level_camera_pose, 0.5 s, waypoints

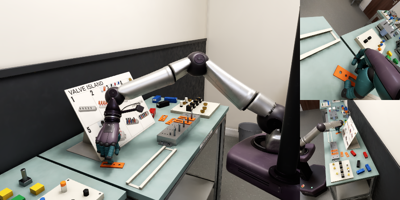R -142 447 731, 1 100 -1, -15 -1 -99, 27, tips 16 18 106, 16 76 107, 7 43 75, -10 40 66, -22 39 59. Base. Camera 472, -1 29 96, 100 3 0
R464612433501600499485499401027t500500500i500500500m500500500r500500500l500500500 B500500500

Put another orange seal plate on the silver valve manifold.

R464619433500600500486500401026
